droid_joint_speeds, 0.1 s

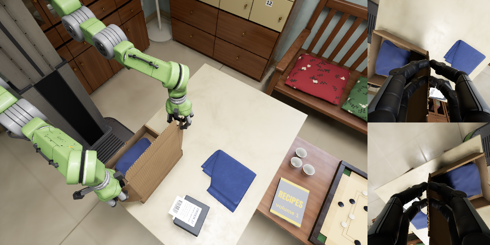R joints -3 40 22 45 135 129 -18, 679 -162 263, 8 3 -100, -90 42 -6, 0, tips 18 -7 147, 18 6 147, -18 7 147, -18 -7 146. L joints -1 34 44 23 42 -118 -113, 676 180 263, 8 -4 -100, 90 44 5, 0, tips 19 7 146, 18 -7 145, -18 -8 146, -18 6 146. Torso joints 830. Base. Camera 963 -145 995, -33 39 -86, 79 61 -2

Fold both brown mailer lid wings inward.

[-0.02, -0.15, 0.07, 0.17, -0.11, 0.13, 0.42, 1.00, 0.000, 0.000, 0.000, 0.000, 0.016, 0.009, 0.000, 0.000, 0.000, 0.000, -0.006, 0.011, -0.04, -0.22, 0.22, 0.03, -0.02, 0.02, 0.48, 1.00, 0.000, 0.000, 0.000, 0.000, 0.000, 0.000, 0.000, 0.000, 0.000, 0.000, 0.000, 0.000, 0.000, 0.000, 0.000, 0.00]
